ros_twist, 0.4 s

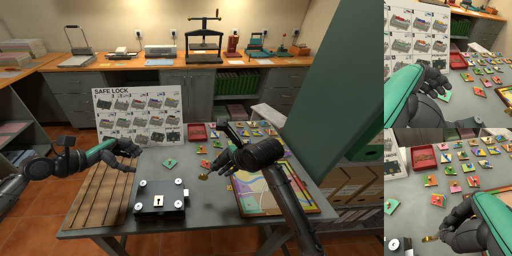R 440 -74 966, 5 55 -84, 86 -45 -25, 0, tips 14 42 124, 20 53 126, 4 54 125, -12 47 122, -28 49 109. L 440 179 1002, 3 -78 -63, -100 -2 -4, 53, tips 15 -12 124, 21 -81 125, 4 -80 125, -12 -80 122, -28 -83 110. Base. Head 0 36. Camera 109 0 1395, 78 0 -63, 0 -100 0

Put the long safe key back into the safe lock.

right_twist: {linear: {x: 0.001, y: -0.002, z: 0.032}, angular: {x: 0.27, y: 0.00, z: 0.00}}
right_gripper: {position: 0.000}
right_thumb: {thumb_x: 0.000, thumb_y: 0.000, thumb_z: 0.000}
right_index: {index_x: 0.000, index_y: 0.000, index_z: 0.000}
right_middle: {middle_x: 0.000, middle_y: 0.000, middle_z: 0.000}
right_ring: {ring_x: 0.000, ring_y: 0.000, ring_z: 0.000}
right_little: {little_x: 0.000, little_y: 0.000, little_z: 0.000}
left_twist: {linear: {x: -0.001, y: -0.032, z: -0.001}, angular: {x: -0.37, y: 0.04, z: -0.02}}
left_gripper: {position: 0.040}
left_thumb: {thumb_x: 0.000, thumb_y: -0.012, thumb_z: 0.000}
left_index: {index_x: 0.000, index_y: 0.012, index_z: 0.000}
left_middle: {middle_x: 0.000, middle_y: 0.011, middle_z: 0.000}
left_ring: {ring_x: 0.000, ring_y: 0.011, ring_z: 0.000}
left_little: {little_x: 0.000, little_y: 0.011, little_z: 0.000}
cmd_vel: {linear: {x: 0.000, y: 0.000}, angular: {z: 0.000}}
head: {pan: 0.00, tilt: 0.00}
